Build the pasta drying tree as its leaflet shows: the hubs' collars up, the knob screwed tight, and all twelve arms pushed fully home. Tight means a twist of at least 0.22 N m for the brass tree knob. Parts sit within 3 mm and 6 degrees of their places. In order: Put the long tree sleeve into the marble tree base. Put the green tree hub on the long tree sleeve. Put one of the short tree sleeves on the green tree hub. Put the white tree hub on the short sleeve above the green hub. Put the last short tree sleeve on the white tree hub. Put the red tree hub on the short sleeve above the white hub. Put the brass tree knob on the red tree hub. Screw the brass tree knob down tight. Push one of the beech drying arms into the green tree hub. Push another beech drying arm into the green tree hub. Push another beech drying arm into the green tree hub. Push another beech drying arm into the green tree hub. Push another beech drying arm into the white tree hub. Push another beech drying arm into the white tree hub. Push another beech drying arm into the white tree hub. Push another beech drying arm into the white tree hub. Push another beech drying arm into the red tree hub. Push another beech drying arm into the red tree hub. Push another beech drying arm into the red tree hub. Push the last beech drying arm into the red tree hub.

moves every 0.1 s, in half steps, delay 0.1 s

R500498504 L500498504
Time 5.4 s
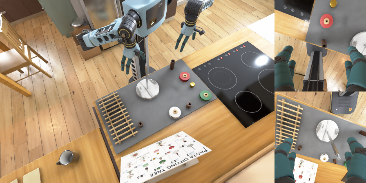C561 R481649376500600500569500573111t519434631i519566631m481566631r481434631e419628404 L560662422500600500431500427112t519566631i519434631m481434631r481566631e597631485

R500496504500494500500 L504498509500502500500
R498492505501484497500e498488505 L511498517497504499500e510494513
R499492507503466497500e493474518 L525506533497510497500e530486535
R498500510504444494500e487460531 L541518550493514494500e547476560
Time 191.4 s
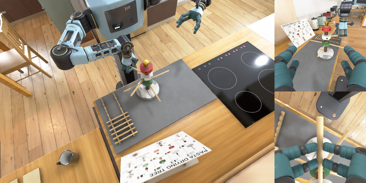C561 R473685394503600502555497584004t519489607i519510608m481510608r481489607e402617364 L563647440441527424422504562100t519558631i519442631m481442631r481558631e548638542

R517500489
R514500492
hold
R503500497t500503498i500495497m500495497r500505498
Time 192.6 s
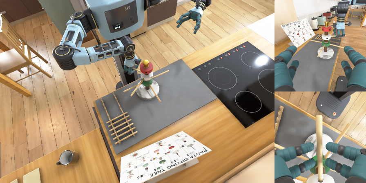C561 R476685392503600502555497584021t519481608i519518608m481518608r481482608e404617363 L563647440441527424422504562100t519558631i519442631m481442631r481558631e548638542

R493490499500502500500
R491472493502508499500
R480464478504520500500i500499499m500498499r500501499
R466468460510538498500t500503499i500495498m500495498r500505498e440488508
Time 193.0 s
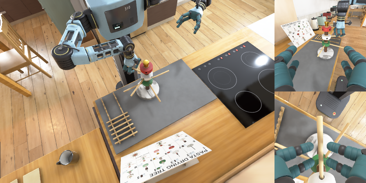C561 R475682391503600503558496581022t519481609i519519609m481519609r481481609e402616364 L563647440441527424422504562100t519558631i519442631m481442631r481558631e548638542

R449486437516560496500t500501500i500498499m500498499r500502499e410502514
R436510416520580491500t500503499i500495498m500495498r500505498e386512524
R427530400519594490500t500501500i500499500m500499500r500501500
R425544390512602488500t500503498i500496498m500496498r500504498
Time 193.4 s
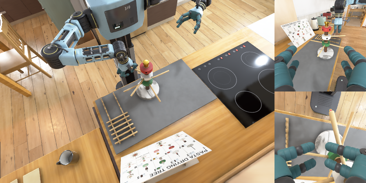C561 R468681381508599510581488558016t519483608i519516608m481515607r481485607e391616365 L563647440441527424422504562100t519558631i519442631m481442631r481558631e548638542

R429554384502604490500t500500501i500500501m500500501r500500501
R433562383491606495500i500501502m500502502r500499502
R439570382487606499500
R447578386485608500500
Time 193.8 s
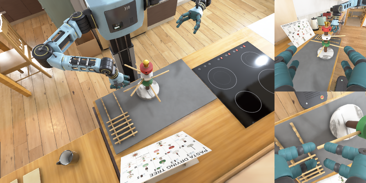C561 R456691359518598502598482496015t519484609i519515609m481515609r481485608e373622372 L562647440441527424422504562100t519558631i519442631m481442631r481558631e548638542

R455584389488608497500e493524505
R461586393491608493500e506520498
R464584400492602491500
R469580411492592491500
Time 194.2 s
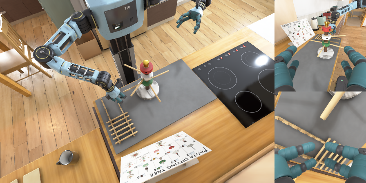C561 R450704343517598488582480447015t519484609i519516609m481516609r481485609e372625373 L562647440441527424422504562100t519558631i519442631m481442631r481558631e548638542

R476572428492574492500
R483560444493556494500
R489550459494540496500
R496544469494528496500
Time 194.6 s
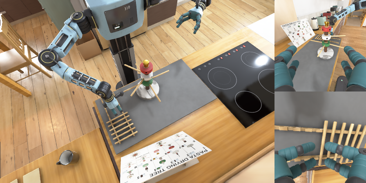C561 R446715331514597479553475419015t519484609i519516609m481516609r481484609e375629372 L562647440441527424422504562100t519558631i519442631m481442631r481558631e548638542

R500536478495518498500
hold
hold
hold
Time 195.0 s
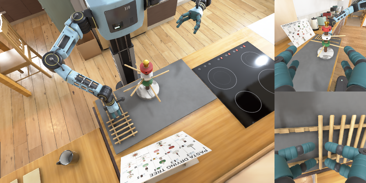C561 R446721327512596476544473414015t519484609i519516609m481516609r481484609e378632371 L562647440441527424422504562100t519558631i519442631m481442631r481558631e548638542

hold
hold
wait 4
R504518498
R506534493499500498500
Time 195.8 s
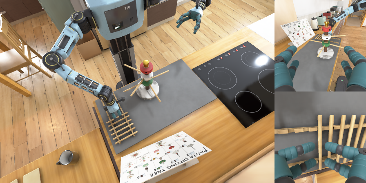C561 R446721327512596475544473415015t519484609i519516609m481516609r481484609e378632371 L562647440441527424422504562100t519558631i519442631m481442631r481558631e548638542

R509548490
R508550488
R505540491
R502528495t500505500i500495500m500495500r500505500
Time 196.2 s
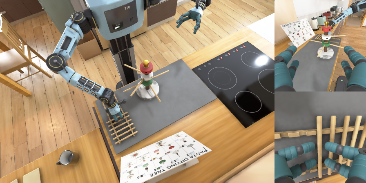C561 R447728325513596475544472415015t519484609i519516609m481516609r481484609e383636369 L562647440441527424422504562100t519558631i519442631m481442631r481558631e548638542

R500516500500500500500
R500508500t500505500m500495500
Rt500501500i500498499m500498499r500502499
Rt500502497i500495496m500495496r500505496
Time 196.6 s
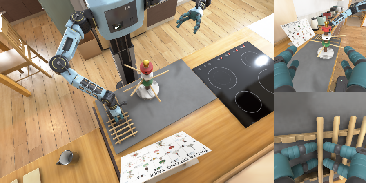C561 R448731325513596475544472415007t519488609i519512609m481512609r481488609e384637369 L562647440441527424422504562100t519558631i519442631m481442631r481558631e548638542

Rt500504496i500492494m500492494r500508494
hold
hold
Rt500504498r500508495
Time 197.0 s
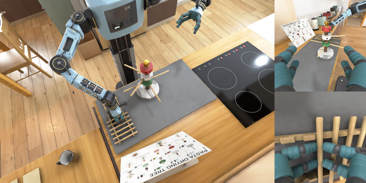C561 R448731324513596475544472414005t519489607i519510608m481510608r481489608e384637369 L562647440441527424422504562100t519558631i519442631m481442631r481558631e548638542

R503488501
R508468499
R528442495502498499500e511472489
R556422489502494499500e526472485
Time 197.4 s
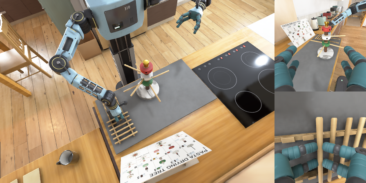C561 R449727324513596476544472415005t519489608i519510608m481510608r481490608e384636369 L562647440441527424422504562100t519558631i519442631m481442631r481558631e548638542

R587414485503492501500e555470477
R611416481504490500500
R625422477505490502500
R633430476504490500500
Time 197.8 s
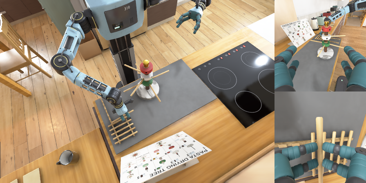C561 R463716321514597478548474416005t519489608i519510608m481510608r481490608e391632366 L562647440441527424422504562100t519558631i519442631m481442631r481558631e548638542

R637434481504490500500
R639438491504490500500
R640440508504488500500
R640442528504488500500e630486521
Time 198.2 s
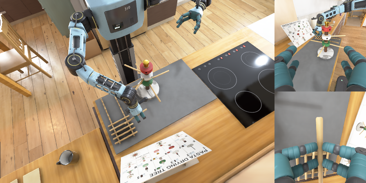C561 R486705318514597482553477418005t519489608i519510608m481510608r481490608e410631364 L563647440441527424422504562100t519558631i519442631m481442631r481558631e548638542

R632448550504490498500e617484524
R624452573502490499500e603482528
R611458594502492499500
R599464610502492499500
